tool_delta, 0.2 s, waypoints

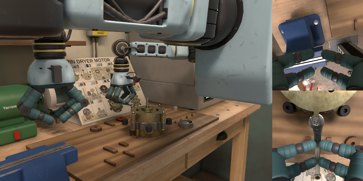R -57 227 920, 0 100 0, -64 0 -77, 3, tips 19 -10 109, 19 10 109, -19 8 109, -19 -9 109. L -165 155 469, 0 100 0, 84 0 54, 10, tips 19 13 109, 19 -13 109, -19 -13 109, -19 13 109. Base. Camera 318, 0 18 98, 100 0 0

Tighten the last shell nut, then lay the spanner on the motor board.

R500498501500500504497t500506495i500490492m500492494r500507495 L500500500500500500499t500500500i500500500m500501499r500499500 B500500500
